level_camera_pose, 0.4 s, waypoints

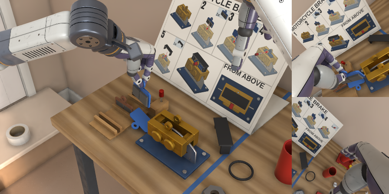R 177 325 503, 0 100 0, 68 0 74, 96, tips 15 -12 123, 21 106 124, 4 106 125, -13 107 122, -28 104 102. L -21 504 646, 4 100 3, -70 5 -71, 0, tips 15 -43 123, 17 -51 124, 7 -45 62, -10 -43 56, -22 -41 51. Camera 1554, -1 65 76, 100 2 0
R544581376500600500568500574096t500500500i500500500m500500500r500500500l500500500 L495626412504600503430505429000t500500500i500500500m500500500r500500500l500500500

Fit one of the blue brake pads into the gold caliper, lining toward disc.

L512630403504600503430505429000t502488496i502511495m500501500
